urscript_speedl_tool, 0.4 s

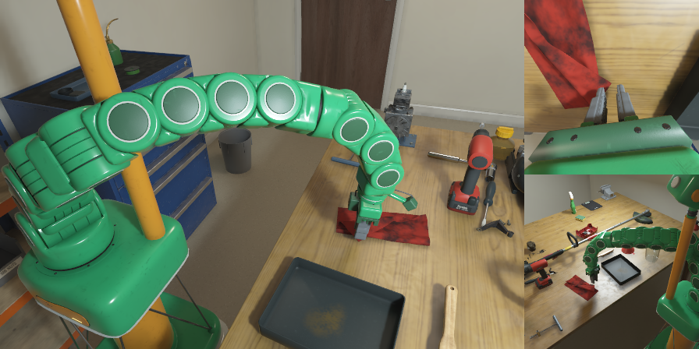R 215 651 634, -8 99 7, -21 5 -98, 21. Camera 1460, -4 58 81, 100 6 0

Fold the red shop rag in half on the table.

speedl(in_tool([0.003, -0.016, 0.068, 0.08, 0.15, -0.02]), a=5)
rq_move(197)
